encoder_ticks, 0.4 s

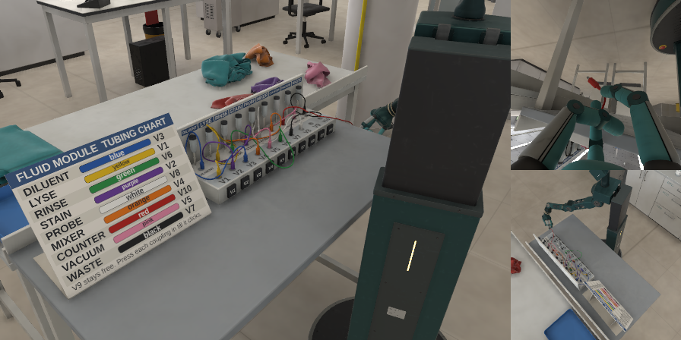R joints -9 52 27 51 -66 165, 560 250 800, -49 56 -66, -85 -49 21, 27, tips 0 30 107, 15 9 152, -15 9 153. Torso joints 601. Base. Camera -1025 65 1625, 78 32 -54, 38 -92 0
1945,2642,2350,2627,1294,3927,27,0,30,107,15,9,152,-15,9,153,601,0,0,2048

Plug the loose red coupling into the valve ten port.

1929,2597,2407,2620,1307,3956,26,0,29,107,15,9,152,-15,8,153,601,0,0,2048
